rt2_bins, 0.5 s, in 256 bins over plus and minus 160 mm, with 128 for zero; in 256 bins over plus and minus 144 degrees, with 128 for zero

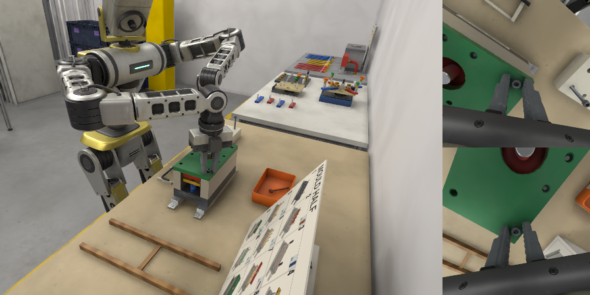R 499 -171 994, 0 0 -100, 64 77 0, 20. L 394 -1 994, 0 0 -100, -42 91 0, 20. Base. Camera 832 -778 1436, -39 79 -47, 88 47 6

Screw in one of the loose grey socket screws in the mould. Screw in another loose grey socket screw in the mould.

0 128 128 128 128 128 179 255 128 128 128 128 128 179 255 128 128 128
